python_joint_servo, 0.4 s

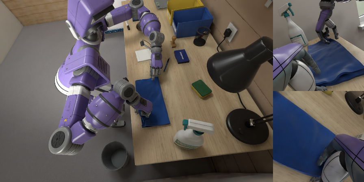R joints -38 74 85 144 -104 91 -138, 318 -366 24, -25 -10 -96, 96 -15 -24, 17, tips 15 24 125, 15 69 125, 6 44 74, -10 41 66. L joints 126 23 -98 103 126 -32 -25, 410 -146 29, -23 -32 -92, -7 95 -31, 19, tips 15 -23 124, 15 -70 125, 6 -43 74, -10 -40 66. Torso joints 331. Camera 329 -630 672, -3 53 -85, 99 -10 -10
right.servo_j([-0.670, 1.298, 1.490, 2.513, -1.811, 1.582, -2.401])
right.gripper.move(0.017)
right.move_thumb(0.015, 0.024, 0.125)
right.move_index(0.015, 0.069, 0.125)
right.move_middle(0.006, 0.044, 0.074)
right.move_ring(-0.010, 0.041, 0.066)
left.servo_j([2.202, 0.409, -1.711, 1.794, 2.193, -0.565, -0.433])
left.gripper.move(0.019)
left.move_thumb(0.015, -0.023, 0.124)
left.move_index(0.015, -0.070, 0.125)
left.move_middle(0.006, -0.043, 0.074)
left.move_ring(-0.010, -0.040, 0.066)
torso.move(0.331)

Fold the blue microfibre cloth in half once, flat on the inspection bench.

right.servo_j([-0.667, 1.299, 1.495, 2.511, -1.805, 1.587, -2.401])
right.gripper.move(0.018)
right.move_index(0.015, 0.071, 0.125)
left.servo_j([2.237, 0.411, -1.728, 1.798, 2.216, -0.575, -0.429])
left.gripper.move(0.017)
left.move_thumb(0.015, -0.024, 0.125)
left.move_index(0.015, -0.070, 0.126)
left.move_ring(-0.010, -0.041, 0.066)
torso.move(0.329)
